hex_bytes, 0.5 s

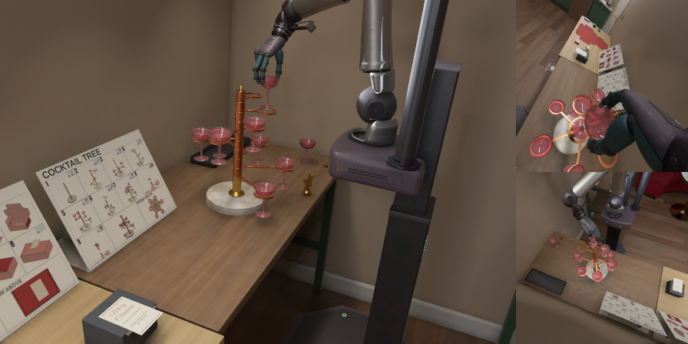R 55 318 1479, 0 100 -1, -68 -1 -73, 65, tips 16 7 124, 24 87 125, 6 87 126, -10 43 56, -22 42 51. Base. Camera 775, 2 41 91, 100 -6 0

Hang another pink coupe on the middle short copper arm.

8017FD898800800800783800800800800800800800800800800800800800800800800800800
